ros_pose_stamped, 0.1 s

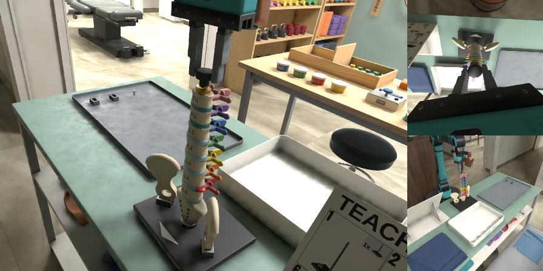R 626 -101 1113, 0 0 -100, -33 94 0, 30. Camera 337 -446 1268, 56 65 -52, 79 -60 10
pose: {position: {x: 0.6258, y: -0.1007, z: 1.1134}, orientation: {x: -0.169, y: 0.986, z: 0.000, w: 0.002}}
gripper: {position: 0.0303}

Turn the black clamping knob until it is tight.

pose: {position: {x: 0.6240, y: -0.1005, z: 1.1132}, orientation: {x: 0.130, y: 0.991, z: 0.000, w: 0.001}}
gripper: {position: 0.0244}
